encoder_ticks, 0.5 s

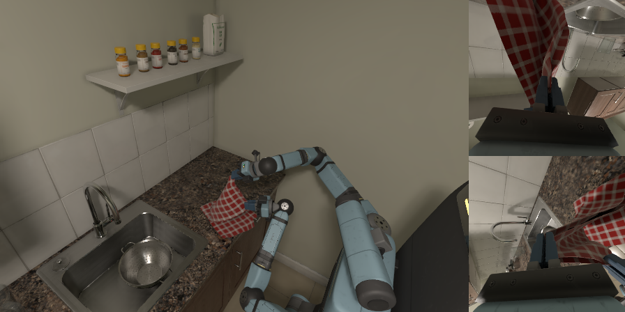R joints 110 35 -82 106 61 -80 -57, 640 -117 1240, 81 11 -57, -41 -60 -69, 3. L joints 53 -18 -58 95 -44 -109 51, 563 -120 1100, 93 33 -18, -33 94 1, 4. Torso joints 201. Camera 200 655 1921, 42 -72 -54, -84 -53 6
3296,2442,1117,3258,2747,1137,1404,3,2651,1845,1390,3134,1544,805,2633,4,201

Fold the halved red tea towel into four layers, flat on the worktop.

3296,2448,1122,3258,2747,1135,1415,0,2656,1855,1387,3147,1559,814,2602,0,201
